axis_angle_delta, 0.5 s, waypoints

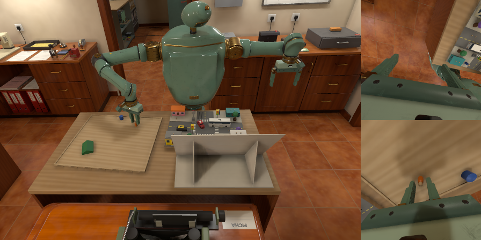R 368 -346 40, 0 0 -100, -45 -89 0, 28. L 340 458 243, 0 0 -100, 0 -100 0, 110. Base. Camera 1378 -36 812, -79 -4 -61, -2 100 -4

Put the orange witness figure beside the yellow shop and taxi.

right position: 0.0 0.1 -1.5; rotation: 0.37 -0.90 -0.22 0.1
left position: 0.0 0.0 0.0
base: 0.0 0.0 0.0
